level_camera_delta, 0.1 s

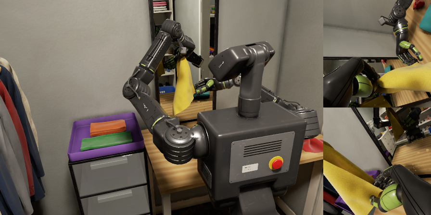R 151 434 1213, -89 34 -31, -33 0 94, 22, tips 15 29 124, 21 65 125, 4 65 125, -12 66 121, -27 68 109. L 89 258 1202, -23 76 61, -91 5 -41, 0, tips 9 -53 119, 20 -48 124, 3 -59 128, -12 -47 122, -28 -49 110. Base. Camera 1580, -2 40 92, 100 6 0

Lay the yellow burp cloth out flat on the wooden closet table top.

R494502496t500500500i500501500m500501500r500500500l500500500 L500500500t510480489i500514493m501516493r500500500l500500500 B500500500
